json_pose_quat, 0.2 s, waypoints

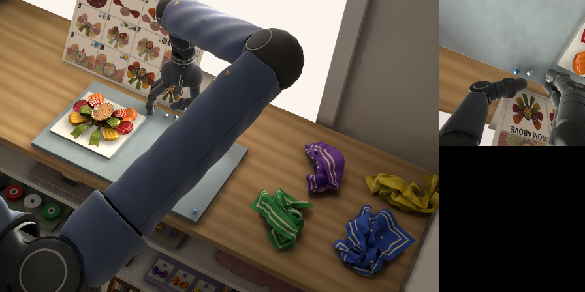R 812 -75 41, 0 0 -100, -32 95 0, 41, tips 0 16 158, 15 79 179, -15 80 178. Camera -436 -730 1416, 63 27 -73, 47 -88 8
{"arm": {"position": [0.812, -0.075, 0.041], "rotation": [0.001, -0.164, 0.986, -0.001], "gripper": 0.041, "thumb": [0.000, 0.016, 0.158], "index": [0.015, 0.079, 0.179], "middle": [-0.015, 0.080, 0.178]}}

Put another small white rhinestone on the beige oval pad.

{"arm": {"position": [0.812, -0.075, 0.046], "index": [0.015, 0.080, 0.179], "middle": [-0.015, 0.080, 0.179]}}
